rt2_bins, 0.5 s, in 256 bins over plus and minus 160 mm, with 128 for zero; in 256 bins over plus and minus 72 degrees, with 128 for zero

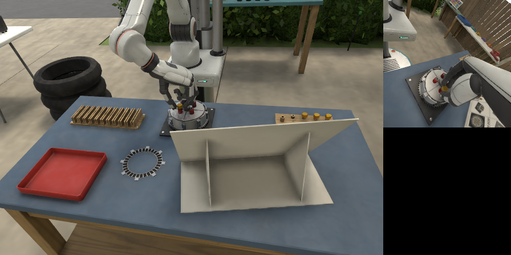R 551 84 106, 1 1 -100, -48 88 0, 19, tips 21 46 177, 34 87 178, 9 87 178, -14 57 94, -30 55 84. Base. Camera 1304 316 636, -75 -19 -64, -19 98 -7

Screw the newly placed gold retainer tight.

0 128 128 128 128 128 132 222 128 129 128 128 127 128 128 128 128 128 128 128 128 128 128 128 128 128
